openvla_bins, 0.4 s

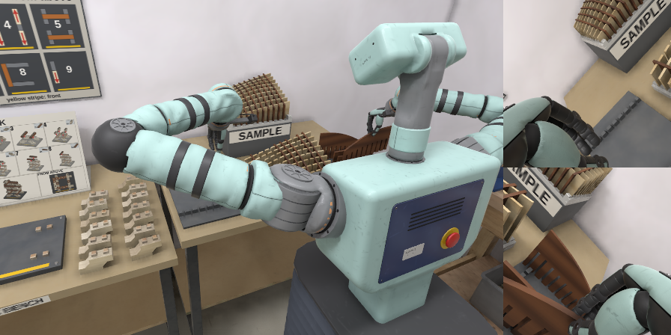R 444 -130 1167, -6 83 55, -38 -53 76, 2, tips 12 31 105, 19 44 106, 3 46 105. L -100 -54 920, -4 85 53, 40 50 -77, 12, tips 13 -27 105, 18 -51 105, 3 -52 105. Base. Camera 658, 4 -85 -52

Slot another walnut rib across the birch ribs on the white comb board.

123 117 120 128 123 125 0 129 128 128 128 128 128 128 128 128 128 128 128 128 128 128 38 128 128 128 128 128 128 128 128 128 128 128 128
